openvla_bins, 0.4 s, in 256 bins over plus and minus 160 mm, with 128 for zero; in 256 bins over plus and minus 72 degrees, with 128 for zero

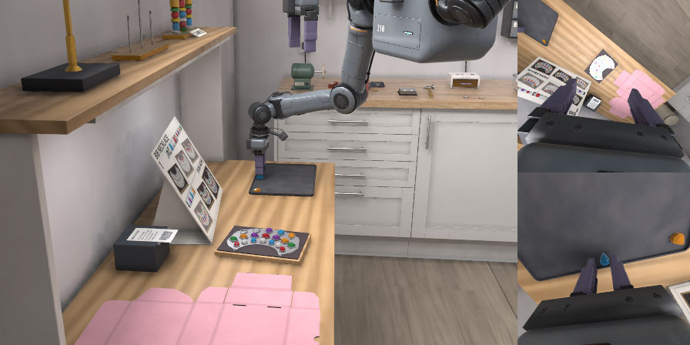R 5 -11 2104, 1 95 32, -18 32 -93, 28. L 107 -317 1447, 1 95 32, 30 31 -90, 94. Base. Camera 709, -1 -95 -32

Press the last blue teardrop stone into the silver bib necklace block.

129 132 130 128 129 128 75 128 128 128 128 128 128 255 128 128 128
